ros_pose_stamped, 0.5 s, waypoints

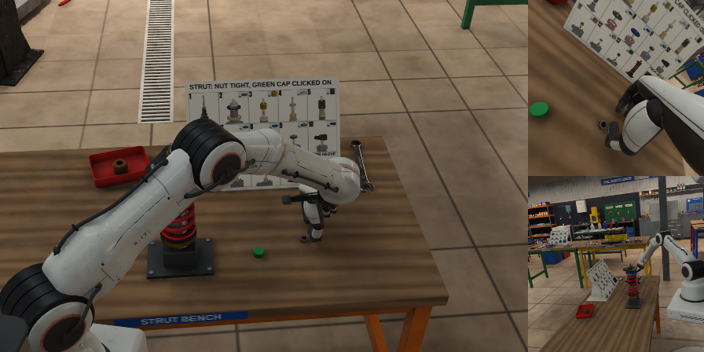R 664 -393 715, -3 -1 -100, 96 27 -3, 14, tips 25 42 154, 24 91 156, 9 62 105, -14 57 94, -31 56 84. Base. Camera -550 -407 1861, 77 9 -63, 13 -99 2
pose: {position: {x: 0.6642, y: -0.3935, z: 0.7147}, orientation: {x: -0.602, y: -0.798, z: 0.011, w: 0.009}}
gripper: {position: 0.0135}
thumb: {thumb_x: 0.0246, thumb_y: 0.0416, thumb_z: 0.1542}
index: {index_x: 0.0245, index_y: 0.0912, index_z: 0.1563}
middle: {middle_x: 0.0089, middle_y: 0.0615, middle_z: 0.1055}
ring: {ring_x: -0.0138, ring_y: 0.0573, ring_z: 0.0941}
little: {little_x: -0.0306, little_y: 0.0556, little_z: 0.0844}
base: {forward: 0.0000, left: 0.0000, turn_left: 0.000}

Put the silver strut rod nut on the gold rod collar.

pose: {position: {x: 0.6503, y: -0.3886, z: 0.7314}, orientation: {x: -0.480, y: -0.877, z: 0.016, w: 0.009}}
gripper: {position: 0.0136}
thumb: {thumb_x: 0.0247, thumb_y: 0.0414, thumb_z: 0.1542}
index: {index_x: 0.0241, index_y: 0.0910, index_z: 0.1562}
middle: {middle_x: 0.0088, middle_y: 0.0624, middle_z: 0.1053}
ring: {ring_x: -0.0138, ring_y: 0.0576, ring_z: 0.0937}
little: {little_x: -0.0301, little_y: 0.0549, little_z: 0.0843}
